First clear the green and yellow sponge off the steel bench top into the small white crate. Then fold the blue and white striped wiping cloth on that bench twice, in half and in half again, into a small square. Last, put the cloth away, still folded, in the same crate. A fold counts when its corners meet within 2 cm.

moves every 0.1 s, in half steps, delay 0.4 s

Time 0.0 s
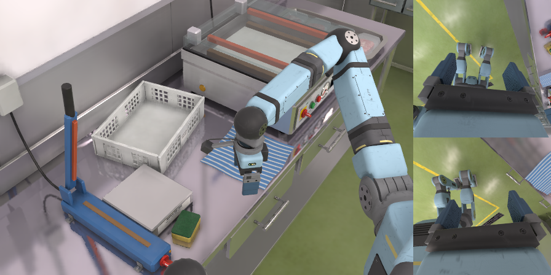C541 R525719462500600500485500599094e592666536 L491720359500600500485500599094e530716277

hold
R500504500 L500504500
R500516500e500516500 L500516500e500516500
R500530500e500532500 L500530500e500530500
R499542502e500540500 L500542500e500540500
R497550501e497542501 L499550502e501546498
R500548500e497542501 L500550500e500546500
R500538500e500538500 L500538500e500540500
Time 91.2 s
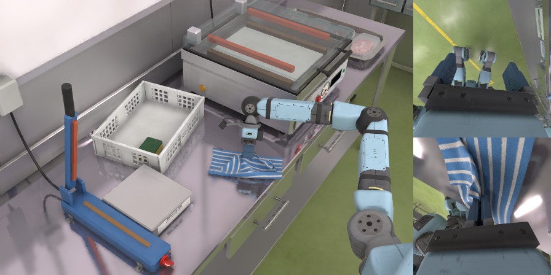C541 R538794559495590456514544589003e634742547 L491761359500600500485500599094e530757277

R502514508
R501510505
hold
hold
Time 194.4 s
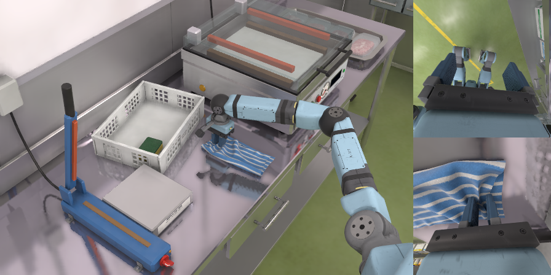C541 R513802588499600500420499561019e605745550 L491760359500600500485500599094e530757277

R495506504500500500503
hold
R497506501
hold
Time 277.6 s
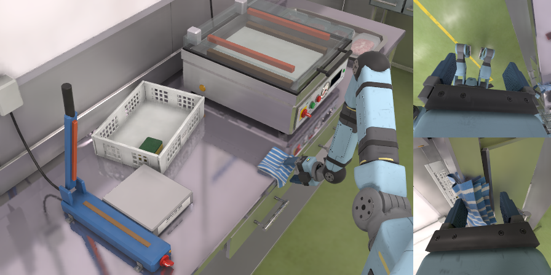C541 R576808557429547553538588472066e619686540 L491736359500600500485500599094e530731277

hold
R500500500502498501500
R500502500
hold
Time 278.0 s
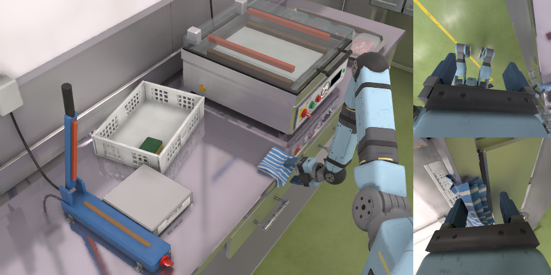C541 R577809557429547553538588472066e618687541 L491736359500600500485500599094e530731277

hold
R497502501
R495502504
R494502506
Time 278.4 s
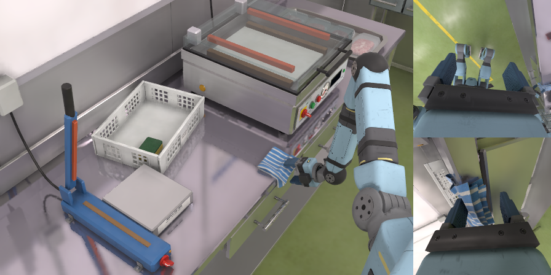C541 R576809557428546552538589473066e618688541 L491736359500600500485500599094e530731277

R492500505
R492502505
R492502505
R492500505
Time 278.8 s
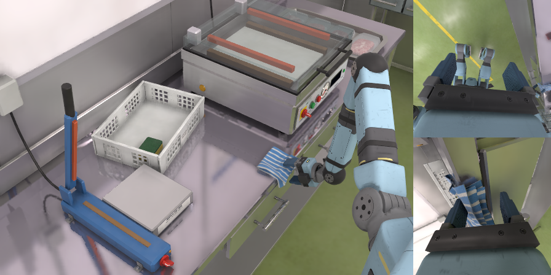C541 R576809558428546552538589473066e618688541 L491736359500600500485500599094e530731277

R494500506
R495502504
hold
hold
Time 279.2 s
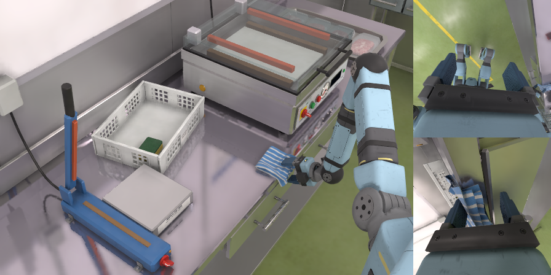C541 R574809558428546552537589473066e618688541 L491736359500600500485500599094e530731277

hold
hold
R500502500500502500500
R500502500500506500500
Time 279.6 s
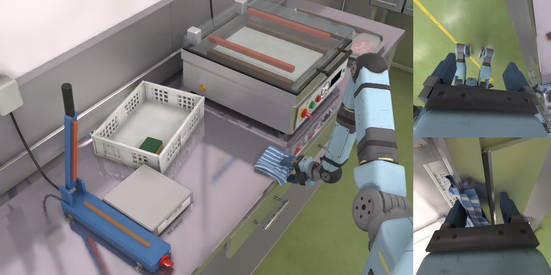C541 R573809559428546552537589473066e618689541 L491736359500600500485500599094e530731277

R498502499498510499500
R498502499498512499500
hold
R500502500500502500500
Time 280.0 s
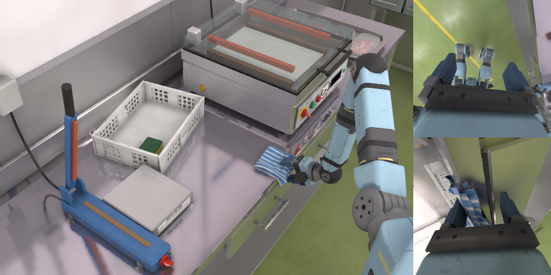C541 R573809559429546553537589473066e618689541 L491736359500600500485500599094e530731277

hold
hold
hold
R496494500498500499500
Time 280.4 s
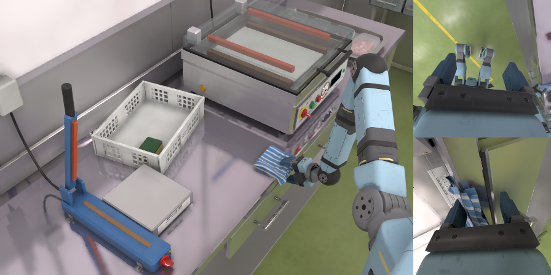C541 R573809559433546557535589470066e618689541 L491736359500600500485500599094e530731277

R494486499
R498480499500496500500
R502476501502492504500
R504478498507490511500
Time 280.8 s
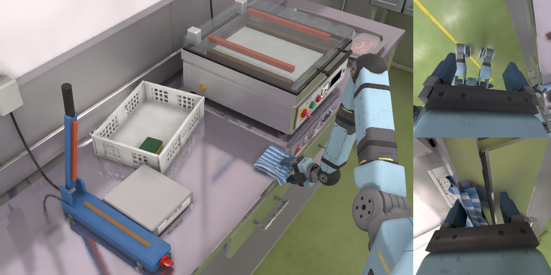C541 R573809559433546558535589470066e618689541 L491736359500600500485500599094e530731277

R507484497515492518497
R507492497519496523507
R507498497521498527490
R508502495522500529496
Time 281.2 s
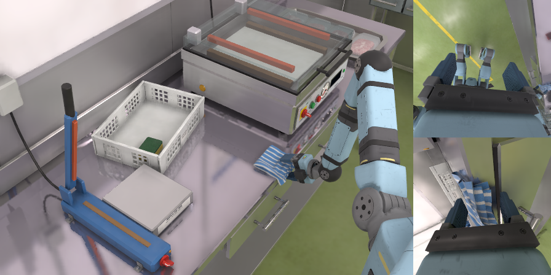C541 R573804559429544555535590473066e619685540 L491736359500600500485500599094e530731277

R509502493522500529489
R508502495522500529500
R505502496520500528486
R505500496520500526500
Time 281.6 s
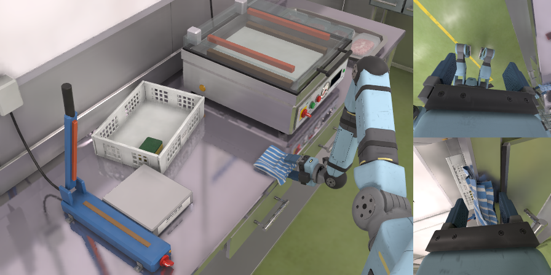C541 R575803558421522558518598487060e620692542 L491736359500600500485500599094e530731277

R504498498516500524492
R501496498510500515500
R498494499506502506494
R500492500
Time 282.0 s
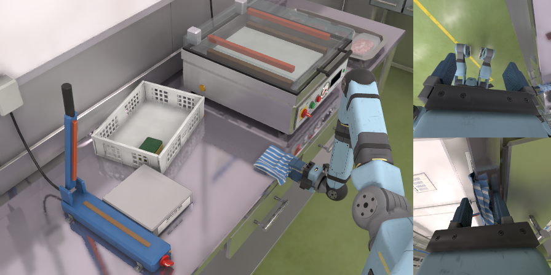C541 R576803557419495559496600503044e615706547 L491736359500600500485500599094e530731277

R499494502
R499494502
hold
R500496500
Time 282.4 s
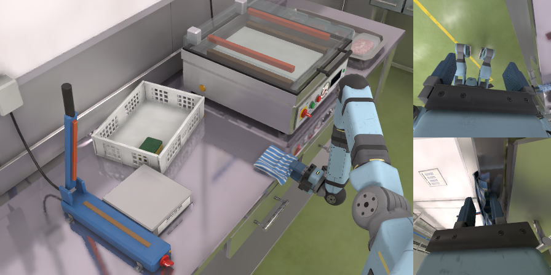C541 R576802556421483559487599510031e613712549 L491736359500600500485500599094e530731277

R500498500500500500503
hold
hold
R500500500500500500494
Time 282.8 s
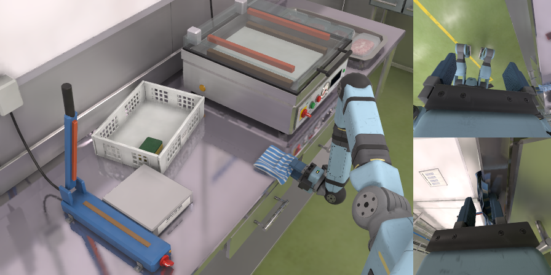C541 R576801556421483559487599510031e613710548 L491736359500600500485500599094e530731277

hold
hold
hold
hold
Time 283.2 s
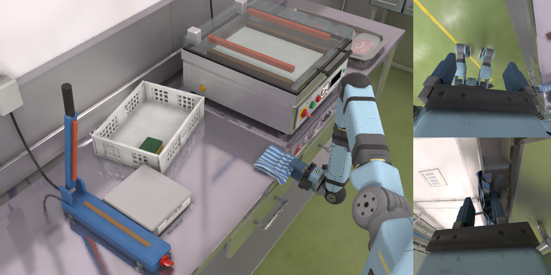C541 R576801557421483559487599510034e614710548 L491736359500600500485500599094e530731277

R497500501493500491493
R496500502485500482486
R496498502484500479500
R496500502485498482495
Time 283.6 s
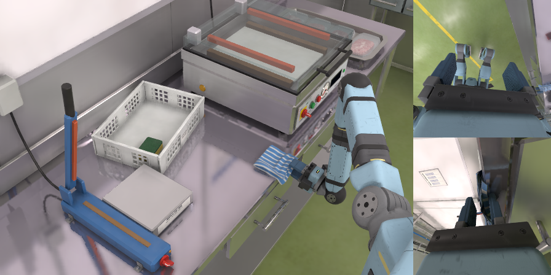C541 R576801556421483559487599510028e614710548 L491736359500600500485500599094e530731277

R499504502491498488500
R500506500496500495495
R500506500498500499495
R500506500500500500495
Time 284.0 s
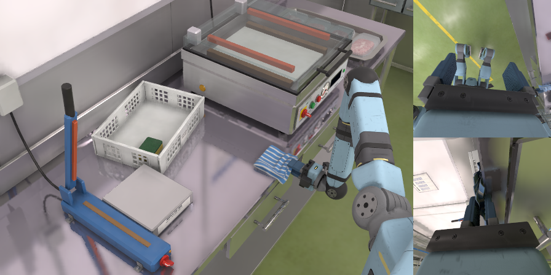C541 R575801557420499560499600501011e617704547 L491736359500600500485500599094e530731277

R500506500500500500495
R500504500500500500495
R500502500
hold
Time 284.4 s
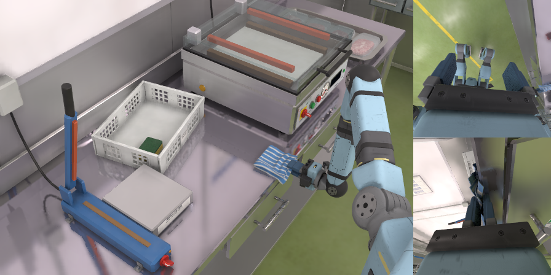C541 R575802557420504559503600498010e617701546 L491736359500600500485500599094e530731277

hold
hold
hold
R500494500
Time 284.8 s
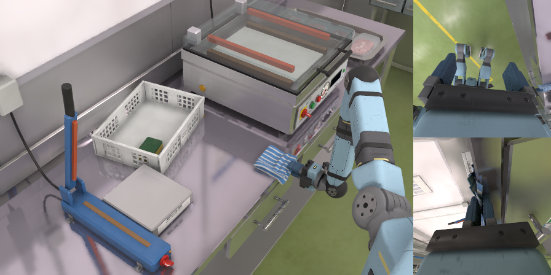C541 R575803557420504559503600498010e617702546 L491736359500600500485500599094e530731277

R500484500499500497500
R500476500
R500470500498500496500
R498468503496500495500
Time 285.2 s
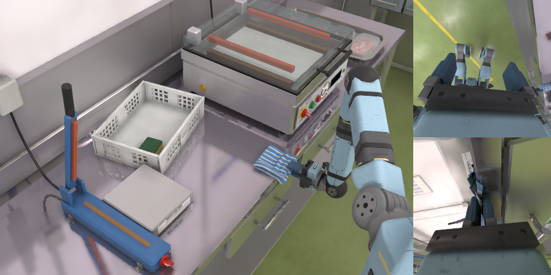C541 R575802557420504559503600498010e617702546 L491736359500600500485500599094e530731277

R495470504496500495500
R492470505496500495500
R491470507496500495500
R490470508496500495500
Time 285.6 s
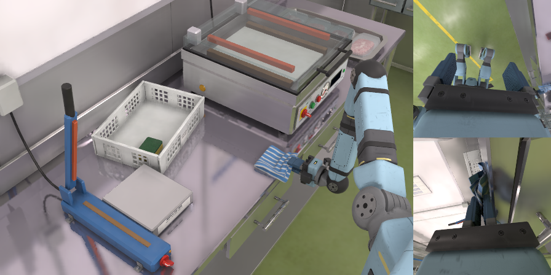C541 R575797557420507559506600496010e620696544 L491736359500600500485500599094e530731277

R490470508497500493500
R489472507497500493500
R486472508494498494500
R485474510494498494500
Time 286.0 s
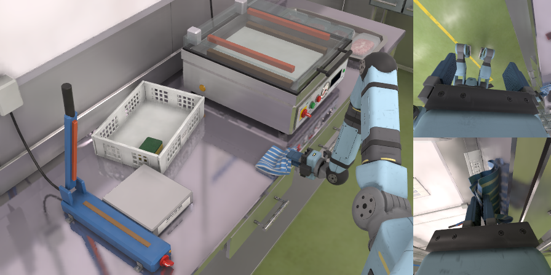C541 R574790559420512559509599493009e623687540 L491736359500600500485500599094e530731277

R487474511497500493500
R487474511497500493500
R486474512496500495500
R484474511496500495500
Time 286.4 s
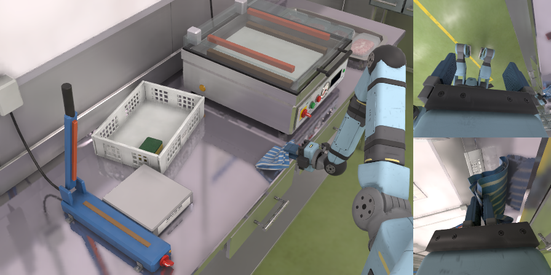C541 R571784561421518558514598489009e626678535 L491736359500600500485500599094e530731277

R484476511496500495500
R488480509498500496500
R491486507
R495494504498500499500
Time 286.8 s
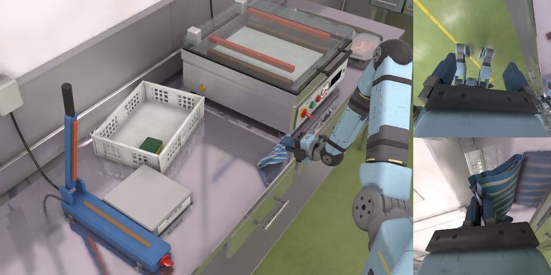C541 R567778563422523558519597486009e627671530 L491736359500600500485500599094e530731277

hold
R500500500
hold
hold
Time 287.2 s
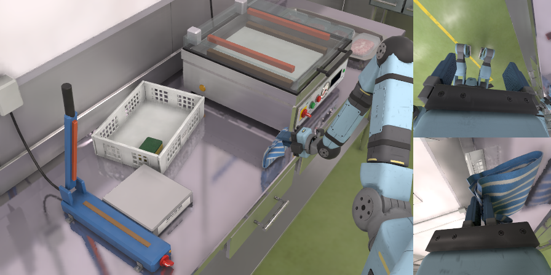C541 R565774565422526557521597485009e627666527 L491736359500600500485500599094e530731277

hold
hold
hold
hold
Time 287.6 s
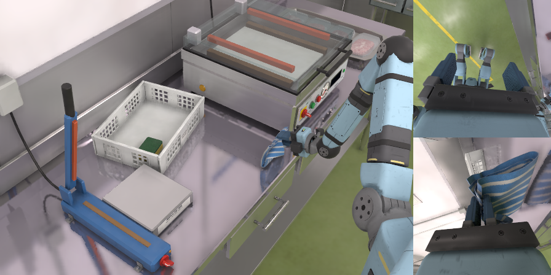C541 R565774565422526557521596484009e627666526 L491736359500600500485500599094e530731277

hold
hold
hold
hold
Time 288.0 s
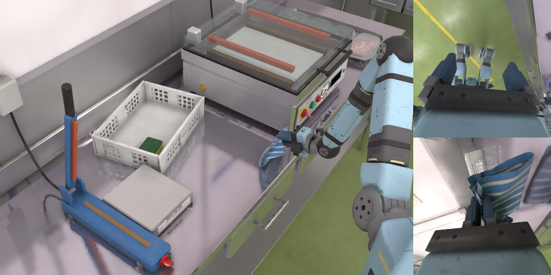C541 R565774565422526557521596484009e627666526 L491736359500600500485500599094e530731277

hold
hold
hold
hold
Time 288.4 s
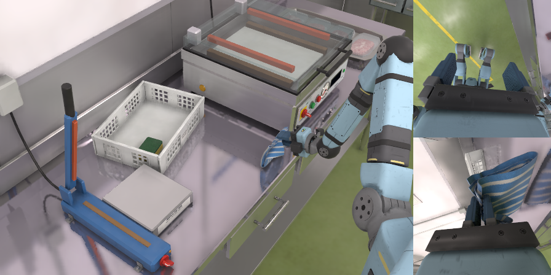C541 R565774565422526557521596484009e627666526 L491736359500600500485500599094e530731277

hold
hold
hold
hold
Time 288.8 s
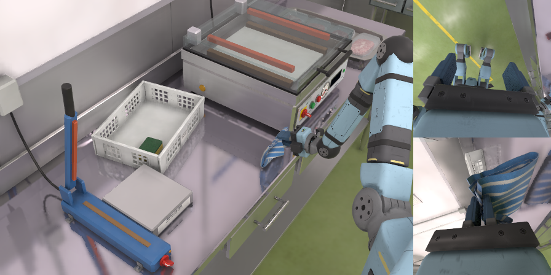C541 R565774565422526557521596484009e627666526 L491736359500600500485500599094e530731277

hold
hold
hold
hold
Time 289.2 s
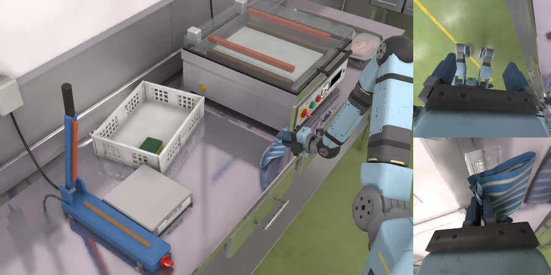C541 R565774565422526557521596484009e627666526 L491736359500600500485500599094e530731277

hold
hold
R489490503500496500500
R474480508500490500500
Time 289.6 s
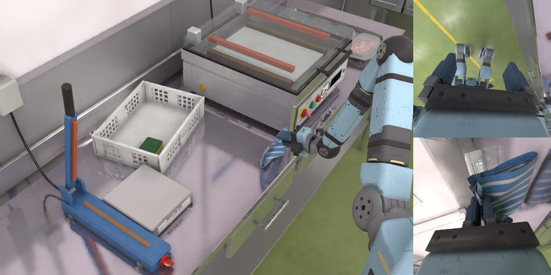C541 R565774565422526557521596484009e627666526 L491736359500600500485500599094e530731277

R460470513500484500500
R450462517500480500500
R448460518500478500500
R446462517502478501500
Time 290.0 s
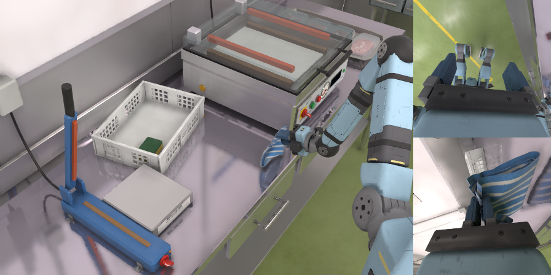C541 R563773565421526555522596485009e627666526 L491736359500600500485500599094e530731277

R446462517500480500500
R444462516500480500500
R445460514500482500500
R445460514500482500500e488496497
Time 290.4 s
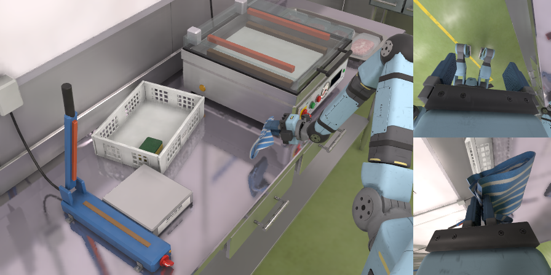C541 R550764569412526541524596489009e629663523 L491736359500600500485500599094e530731277

R445460514500482500500
R443462513500484500500
R443464513500484500500
R443466513499484497500
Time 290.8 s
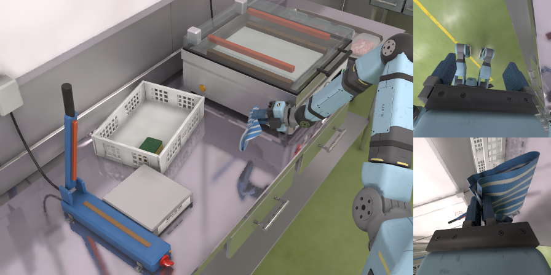C541 R539756572408527529525596492009e628663523 L491736359500600500485500599094e530731277

R443468513499484497500e462498505
R444472516500486500500
R442476519500490500500
R441478521500494500500
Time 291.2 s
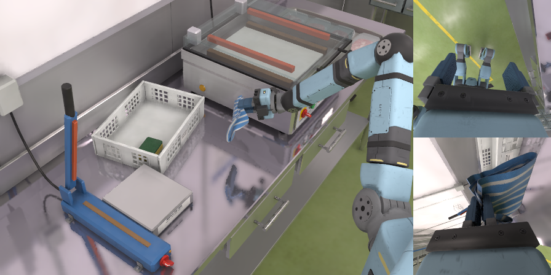C541 R526748575405527517527596495009e624663524 L491735359500600500485500599094e530731277

R440478522501496498500e453506505
R439476524501498498500
R437480523499498497500
R439486524
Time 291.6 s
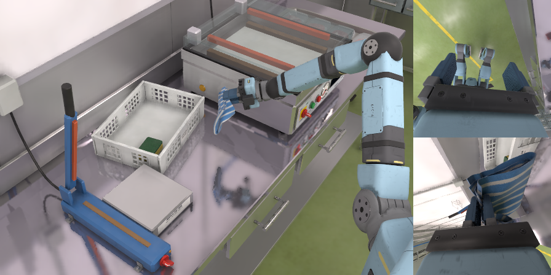C541 R513742579405529508529596497009e616663525 L491736359500600500485500599094e530731277

R438490526500498500500
R437494523500500500500e447520510
R436498525501508498500
R437500528500516500500
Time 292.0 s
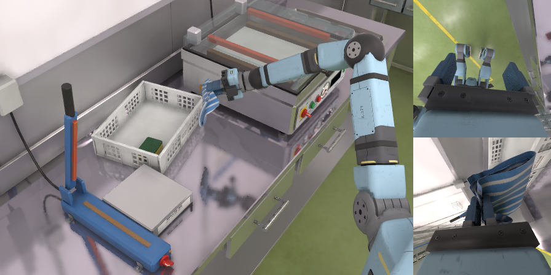C541 R499737584405531505531595498009e605665526 L491736359500600500485500599094e530731277

R439500529500520500500
R439502529500522500500
R439502529500522500500
R440502527502520501500e458532508
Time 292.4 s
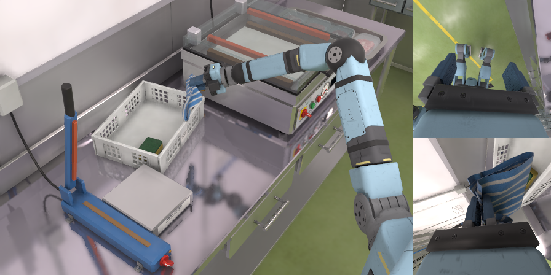C541 R483736591406531510531595496009e592671529 L490736359500600500485500599094e530731277

R439502529502520501500
R438504530500520500500
R438504530500522500500
R438504530500524500500
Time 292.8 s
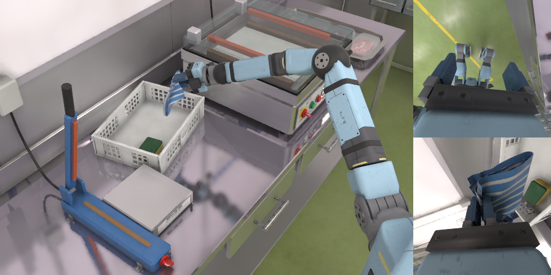C541 R471736596408532523530595492009e586676531 L491736359500600500485500599094e530731277

R439506531502526501500e449552504
R441510532502526501500
R441514532498524499500
R438512526501522498500
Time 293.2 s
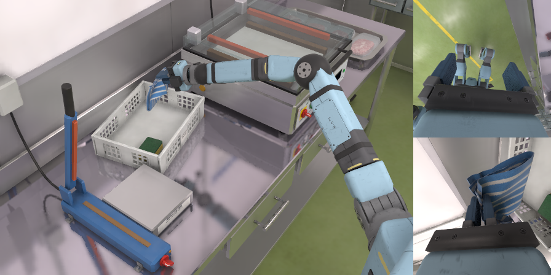C541 R457737603413532538529595487009e574684532 L491736359500600500485500599094e530731277

R450514521502520501500
R463510515502514501500
R480502507500508500500
hold
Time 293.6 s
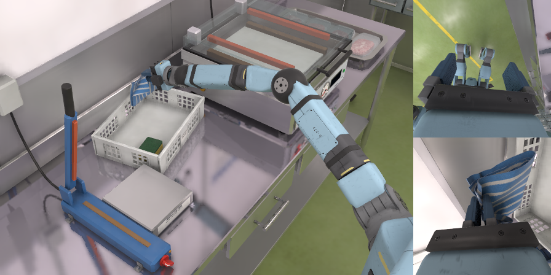C541 R443740610422532553526595482009e559694529 L491736359500600500485500599094e530731277

R500498500
hold
R500500500
hold
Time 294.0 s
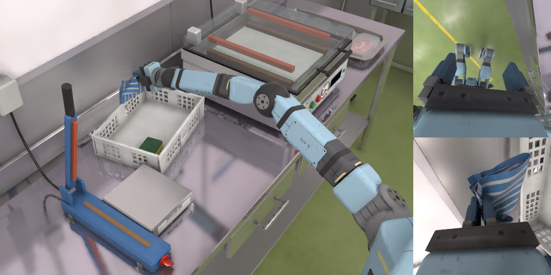C541 R437742613427531560524595480009e547703524 L490736359500600500485500599094e530731277

hold
hold
hold
hold
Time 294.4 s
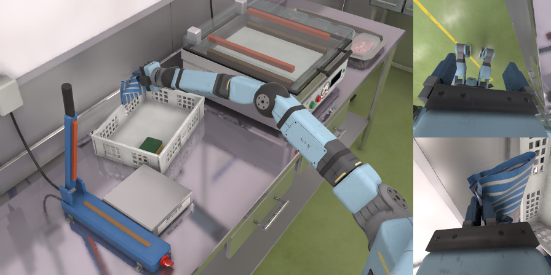C541 R437741613427531560524595480009e547703524 L491736359500600500485500599094e530731277

hold
hold
hold
hold
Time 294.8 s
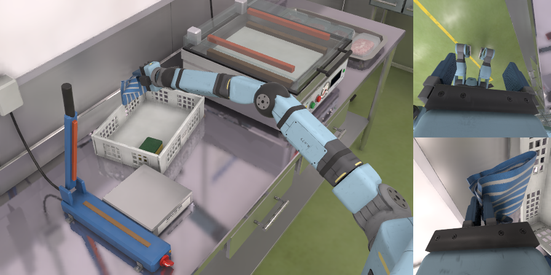C541 R437741613427531560524595480009e547703524 L491736359500600500485500599094e530731277

hold
hold
hold
hold
